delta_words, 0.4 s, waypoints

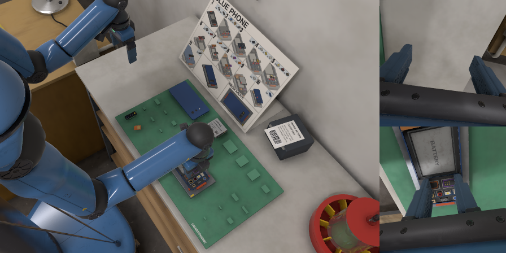R 72 1019 435, -1 100 0, 81 1 59, 37. L -180 938 854, 1 100 1, -63 0 78, 94. Base. Camera 1069, 5 86 50, 100 -6 0

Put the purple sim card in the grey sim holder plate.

R right 23 away 83 ccw 26 close 17 L left 1 B500500500
